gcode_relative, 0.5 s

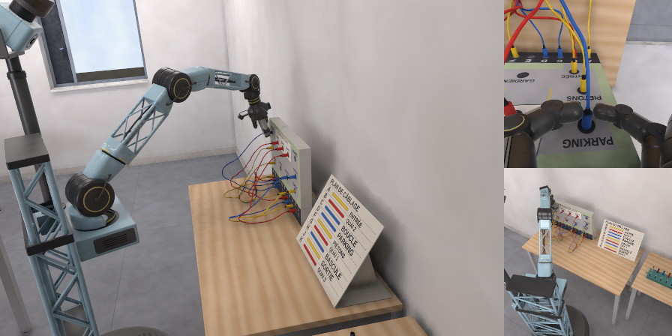R 949 237 285, 30 0 -96, 34 93 10, 12, tips 0 -18 157, 30 120 162, 0 17 160, -30 123 159. Base. Camera -82 -1439 888, 45 81 -37, 86 -51 -7

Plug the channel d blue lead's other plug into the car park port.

G91 G1 X-45.0 Y7.3 Z36.5 A0.0 B2.5 C0.0 S20.3
M100 (thumb) 0.0 -2.4 1.3
M100 (index) 0.0 3.4 -3.0
M100 (middle) 0.0 1.6 0.1
